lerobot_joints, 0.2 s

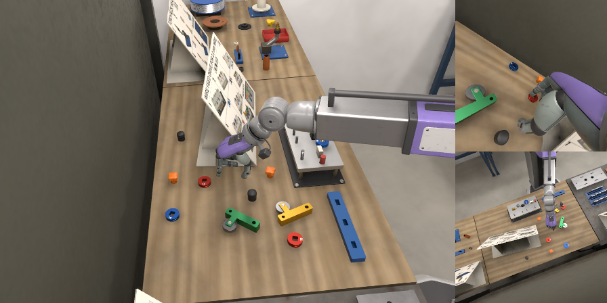R joints 30 85 166 7 -49 -12, 716 -348 98, 0 0 -100, 94 -35 0, 31, tips 15 13 122, 15 82 123, 7 36 86, -8 31 78, -18 32 70. Torso joints 708. Base. Camera 843 373 834, -12 -74 -67, -98 21 -5
{"j1.pos": 30.0, "j2.pos": 84.8, "j3.pos": 165.7, "j4.pos": 7.3, "j5.pos": -48.6, "j6.pos": -12.4, "grip.pos": 34, "thumb_x.pos": 14.5, "thumb_y.pos": 12.8, "thumb_z.pos": 122.1, "index_x.pos": 15.3, "index_y.pos": 82.0, "index_z.pos": 123.1, "middle_x.pos": 6.7, "middle_y.pos": 36.3, "middle_z.pos": 86.2, "ring_x.pos": -8.2, "ring_y.pos": 30.9, "ring_z.pos": 77.7, "little_x.pos": -18.2, "little_y.pos": 31.9, "little_z.pos": 70.0, "t1.pos": 707.8, "forward.pos": 0.0, "left.pos": 0.0, "turn_left.pos": 0.0}

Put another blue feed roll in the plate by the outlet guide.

{"j1.pos": 27.2, "j2.pos": 84.3, "j3.pos": 202.9, "j4.pos": 3.9, "j5.pos": -47.3, "j6.pos": -6.1, "grip.pos": 33, "thumb_x.pos": 14.6, "thumb_y.pos": 12.9, "thumb_z.pos": 122.1, "index_x.pos": 15.3, "index_y.pos": 82.8, "index_z.pos": 123.0, "middle_x.pos": 6.7, "middle_y.pos": 36.3, "middle_z.pos": 86.4, "ring_x.pos": -8.3, "ring_y.pos": 30.8, "ring_z.pos": 77.5, "little_x.pos": -17.9, "little_y.pos": 32.1, "little_z.pos": 70.4, "t1.pos": 707.8, "forward.pos": 0.2, "left.pos": 0.2, "turn_left.pos": 0.0}
